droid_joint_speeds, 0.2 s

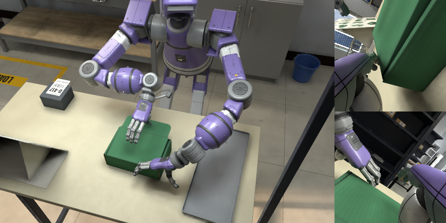R joints 94 32 -83 127 9 -99 86, 514 -44 924, 38 -3 -92, 92 -5 38, 96, tips 15 -36 106, 21 129 107, 4 130 108, -13 131 104. L joints 108 28 -97 60 130 -40 -95, 668 61 847, 43 -12 -89, 9 99 -10, 96, tips 15 36 107, 22 -130 106, 4 -130 108, -12 -131 105. Torso joints 390. Base. Camera 1225 286 1916, -64 -20 -74, -28 96 -2

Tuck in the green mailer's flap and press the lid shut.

[-0.12, 0.00, 0.02, -0.20, 0.13, 0.18, -0.05, 0.00, -0.001, -0.005, -0.005, 0.000, 0.000, 0.000, 0.000, 0.000, 0.000, 0.000, 0.000, 0.000, -0.05, 0.15, 0.05, 0.28, -0.14, 0.31, -0.11, 0.00, 0.000, 0.000, 0.000, 0.000, 0.000, 0.000, 0.000, 0.000, 0.000, 0.000, 0.000, 0.000, -0.001, 0.000, 0.000, 0.00]
